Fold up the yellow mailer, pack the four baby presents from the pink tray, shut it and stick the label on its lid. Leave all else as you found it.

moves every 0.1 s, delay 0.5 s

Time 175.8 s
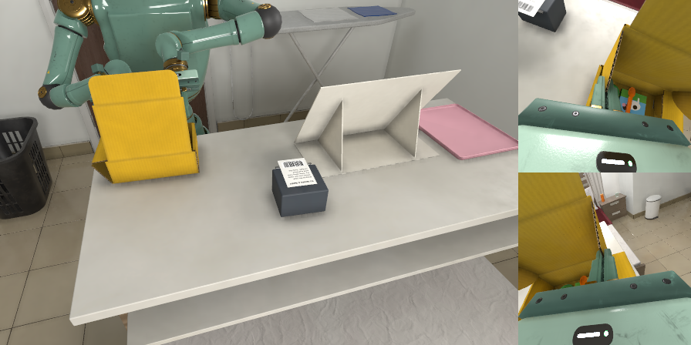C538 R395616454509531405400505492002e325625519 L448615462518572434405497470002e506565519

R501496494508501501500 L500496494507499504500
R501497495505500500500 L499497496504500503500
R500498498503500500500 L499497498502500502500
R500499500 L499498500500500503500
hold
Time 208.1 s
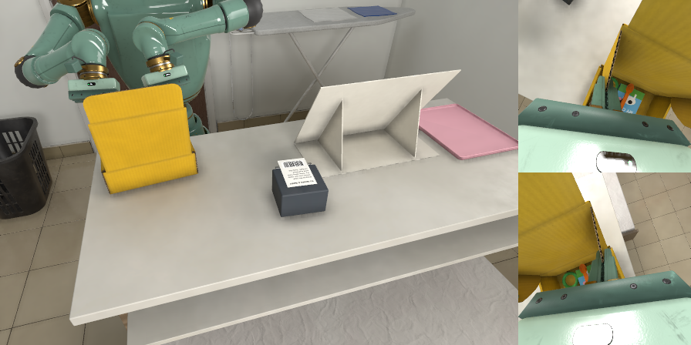C538 R399610434510578438402499483002e333594494 L446612453526589464417501444002e492557513

R498503508491500496500 L497504507491500496500
R497504508490500496500 L497505507490500496500
R496504508490500496500 L497505508490500496500
R497505508491500496500 L497505508491500496500
R497506508491500496500 L497505507491500496500
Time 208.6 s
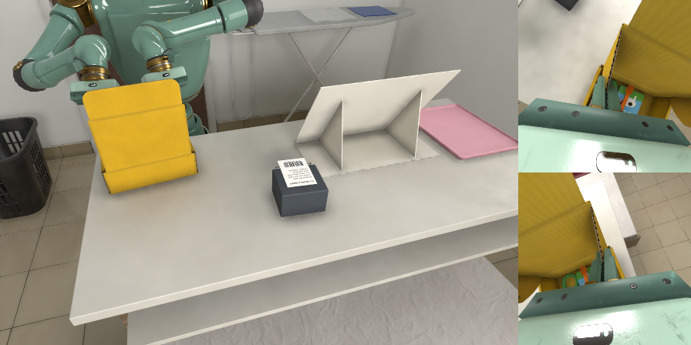C538 R398612437513569429401502483002e328599498 L445613456530583452417498444002e492556513

R498506507492500497500 L497505506492500496500
R498505507493500497500 L498504506493500497500
R499504506494499497500 L498503506493500497500
R499504505494499498500 L498503505494500498500
R499503503497500499500 L498501502496500499500
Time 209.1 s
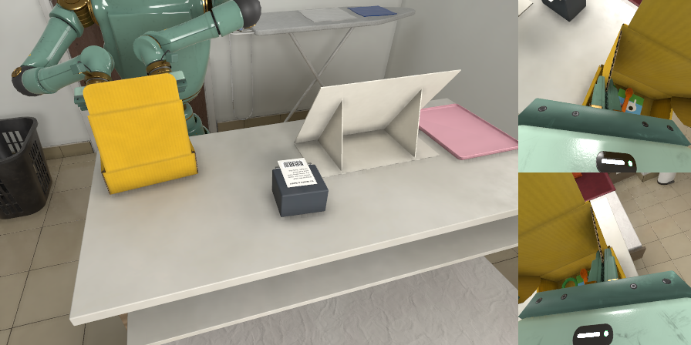C538 R397615441518554418402506482002e322605503 L444616460536571439417494445002e491557512

hold
hold
hold
R500502502498500499500 L499501502497500499500e501512499
R499503503495500498500 L497503503495501498500e504533499
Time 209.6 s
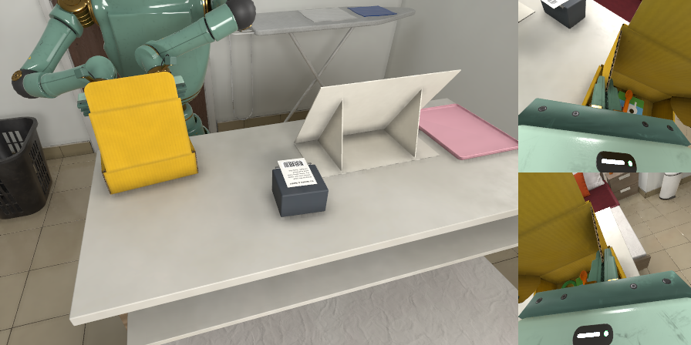C538 R396617444521542412402508481002e317609508 L443619462539560431417491445002e486558511

R499505504494500497500 L490505503494503498500e508568505
R499506505493499497500 L496504503493501497500e509592516
R501507507492498497500 L502505505491500497500e506575520
R500508507491498497500 L503506505490500497500e501544515
R498509506491500496500 L500506504490500496500e496529511
R497509505491500496500 L498507504490500495500e495525510
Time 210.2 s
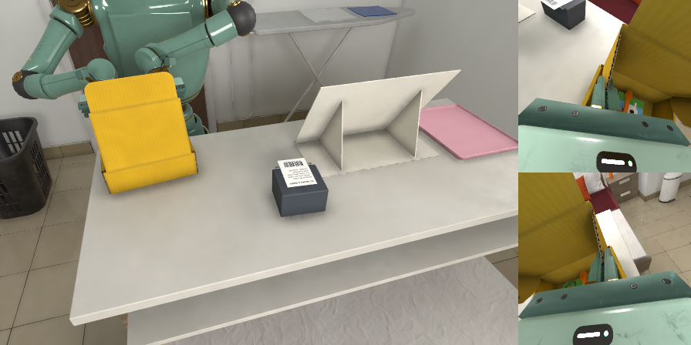C538 R395618444521537410402509482002e315611510 L442620463540556428416491446002e488573511

R498509504491500496500 L498507504490500496500e495522509
R498509504492500497500 L499507504491500496500e496519509
R499508503493500497500 L499507503492500496500e497514507
R499507503494501497500 L499506503493500497500e497510506
R499506503495501497500 L499505502493500497500e497510505
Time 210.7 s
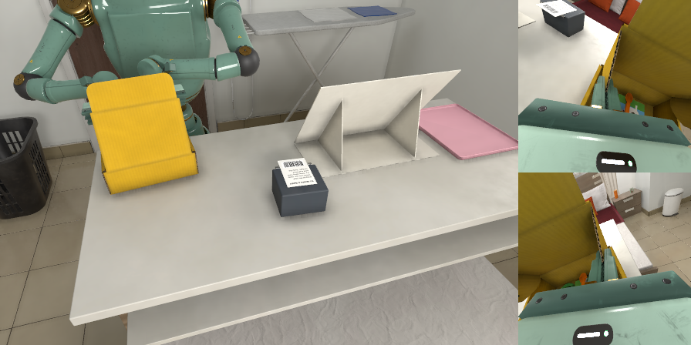C538 R394622447523520405403513479002e312615516 L442623465544541420416487448002e488600519

R500506502496500498500 L499504502494500498500e497508504
R500504502498500499500 L499502502
R500502501500500500500
hold
hold
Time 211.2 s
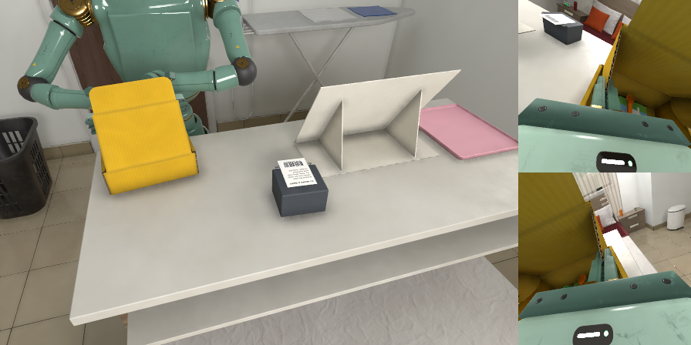C538 R394626448524503403404515477002e311619520 L441627466546525415415485450002e487607523

L499499500500501499540
L499500500500501499540
L499500500499500500540
L500500500500500500532
L500499500500500500500
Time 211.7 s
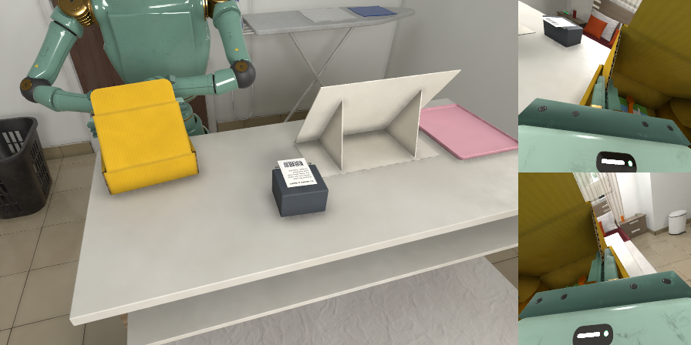C538 R394627449524499403404516476002e311619520 L441628467547521414415484450002e486609524

hold
L500500501
hold
L498499504
L493497512e495516510
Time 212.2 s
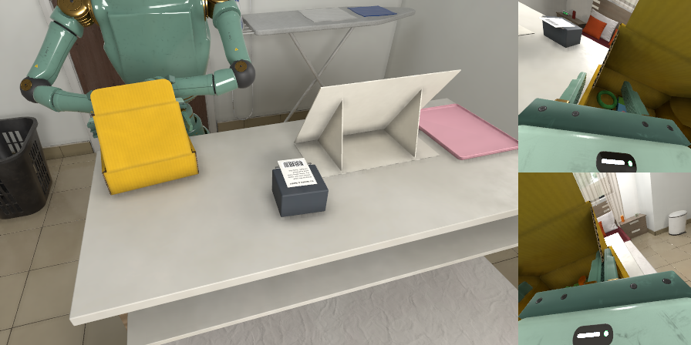C538 R394628449524499403404516476002e312619520 L441628467546520414415484450064e486609524

L490496517e492524516
L490496518e491524518
L496495516501501501500e497518516
L505495513503503504500e509510513
L511496510505504506500e517505511
L512496509506504506500e518503510
